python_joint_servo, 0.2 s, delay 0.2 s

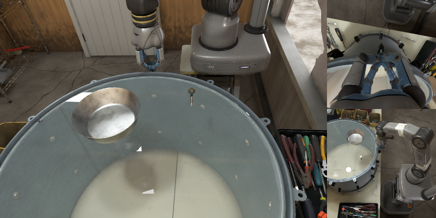R joints 36 13 106 0 62 -90, 301 -202 371, 0 0 -100, 58 82 0, 1, tips 0 -8 120, 7 0 120, 0 7 120, -7 0 120. Torso joints 330. Camera 822 -83 751, -68 -13 -72, -11 99 -8
arm.servo_j([0.624, 0.219, 1.853, 0.000, 1.074, -1.579])
arm.gripper.move(0.001)
arm.move_thumb(0.000, -0.008, 0.120)
arm.move_index(0.007, 0.000, 0.120)
arm.move_middle(0.000, 0.007, 0.120)
arm.move_ring(-0.007, 0.000, 0.120)
torso.move(0.330)

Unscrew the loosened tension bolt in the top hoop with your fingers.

arm.servo_j([0.624, 0.202, 1.814, -0.004, 1.125, -1.577])
arm.gripper.move(0.000)
arm.move_thumb(0.000, -0.007, 0.121)
arm.move_index(0.005, 0.000, 0.119)
arm.move_middle(0.000, 0.005, 0.119)
arm.move_ring(-0.006, 0.000, 0.119)
